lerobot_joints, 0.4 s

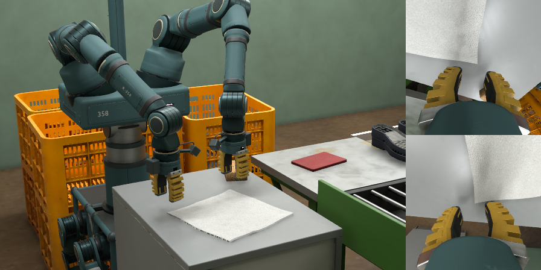R joints 6 73 16 63 -45 54 -76, 680 -107 57, 0 0 -100, 96 27 0, 42. L joints 2 64 6 82 -40 42 -41, 623 118 60, -1 0 -100, -96 -28 0, 41. Torso joints 117. Camera 2213 -723 722, -87 41 -29, 43 90 -2
{"right_j1.pos": 5.5, "right_j2.pos": 73.3, "right_j3.pos": 15.7, "right_j4.pos": 63.1, "right_j5.pos": -45.5, "right_j6.pos": 54.0, "right_j7.pos": -75.8, "right_grip.pos": 48, "left_j1.pos": 1.9, "left_j2.pos": 64.4, "left_j3.pos": 5.8, "left_j4.pos": 81.5, "left_j5.pos": -40.0, "left_j6.pos": 42.2, "left_j7.pos": -41.3, "left_grip.pos": 48, "t1.pos": 117.5}

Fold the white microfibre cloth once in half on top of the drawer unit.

{"right_j1.pos": 5.2, "right_j2.pos": 75.5, "right_j3.pos": 15.8, "right_j4.pos": 60.6, "right_j5.pos": -45.5, "right_j6.pos": 53.9, "right_j7.pos": -76.7, "right_grip.pos": 46, "left_j1.pos": 0.7, "left_j2.pos": 66.7, "left_j3.pos": 5.6, "left_j4.pos": 79.9, "left_j5.pos": -40.0, "left_j6.pos": 41.4, "left_j7.pos": -39.9, "left_grip.pos": 46, "t1.pos": 117.6}
